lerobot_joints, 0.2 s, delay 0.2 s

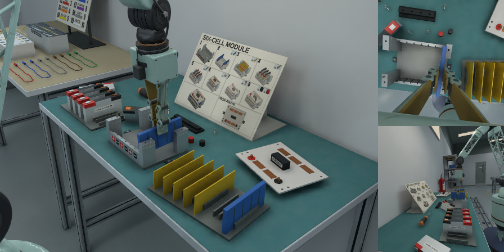R joints 71 18 123 -2 36 18, 218 -564 116, 0 -6 -100, -100 -3 0, 11. Torso joints 10. Camera -680 3 668, 71 -53 -46, -60 -80 0
{"j1.pos": 71.1, "j2.pos": 18.1, "j3.pos": 123.0, "j4.pos": -1.6, "j5.pos": 35.6, "j6.pos": 18.4, "grip.pos": 6, "t1.pos": 9.7}

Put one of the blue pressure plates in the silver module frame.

{"j1.pos": 71.7, "j2.pos": 19.9, "j3.pos": 121.0, "j4.pos": -0.2, "j5.pos": 38.8, "j6.pos": 16.7, "grip.pos": 0, "t1.pos": 9.7}
